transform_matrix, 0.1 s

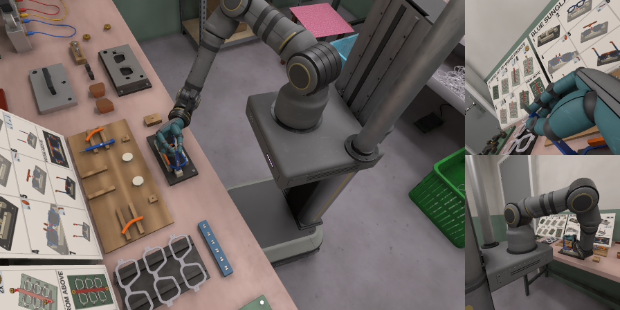R 415 26 919, -14 99 2, 99 14 6, 4, tips 12 29 104, 19 46 105, 5 45 105. Base. Camera 461 498 1580, -23 -52 -82, -95 29 9
matrix: -0.059 0.989 -0.139 0.415 -0.033 0.137 0.990 0.026 0.998 0.063 0.024 0.919; gripper: 0.004; thumb: 0.012 0.029 0.104; index: 0.019 0.046 0.105; middle: 0.005 0.045 0.105
base: 0.000 0.000 0.000

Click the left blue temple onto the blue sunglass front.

matrix: -0.059 0.989 -0.139 0.415 -0.032 0.137 0.990 0.026 0.998 0.063 0.024 0.916; gripper: 0.000; thumb: 0.013 0.039 0.101; index: 0.019 0.041 0.103; middle: 0.005 0.041 0.103
